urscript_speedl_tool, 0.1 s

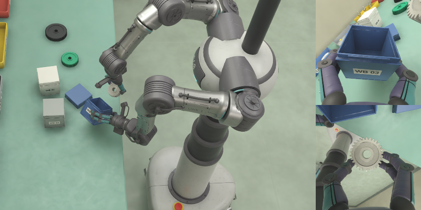R 18 1296 939, 10 98 19, -66 -8 75, 36, tips 0 -26 96, 8 24 97, -8 19 96. L -30 1336 860, -82 25 52, 56 59 59, 60, tips 0 36 96, 8 -36 97, -8 -35 97. Camera 1415, 10 82 56, 99 -12 0

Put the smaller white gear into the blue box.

speedl(in_tool([0.081, -0.008, -0.037, 0.00, 0.00, 0.00]), a=5) # right
rq_move(189) # right
set_thumb([0.000, 0.000, 0.000]) # right
set_index([0.000, 0.000, 0.000]) # right
set_middle([0.000, 0.000, 0.000]) # right
speedl(in_tool([0.023, -0.001, -0.014, 0.12, -0.02, 0.43]), a=5) # left
rq_move(116) # left
set_thumb([0.000, 0.000, 0.000]) # left
set_index([0.000, 0.000, 0.000]) # left
set_middle([0.000, 0.000, 0.000]) # left
